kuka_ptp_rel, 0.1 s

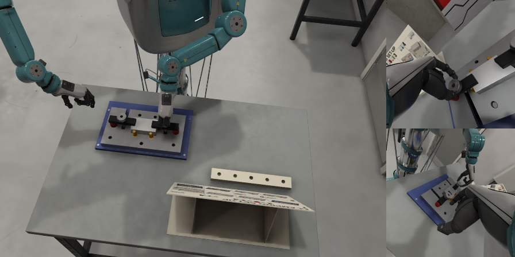R joints 38 103 -87 105 149 -38 -113, 211 -458 182, 0 0 -100, 40 92 0, 41, tips 15 8 124, 15 85 125, 6 43 74. L joints 43 -15 -88 67 8 -67 65, 357 -196 109, 0 0 -100, -90 44 0, 14, tips 3 -24 125, 28 -62 126, 7 -45 70. Torso joints 518. Base. Camera 1033 -456 1180, -47 27 -84, 44 90 4

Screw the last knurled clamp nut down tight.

R: GRIP(41.2)
L: GRIP(0.0)
L: SET_thumb({thumb_x -3.0, thumb_y 5.0, thumb_z 0.9})
L: SET_index({index_x 3.3, index_y -3.9, index_z 1.3})
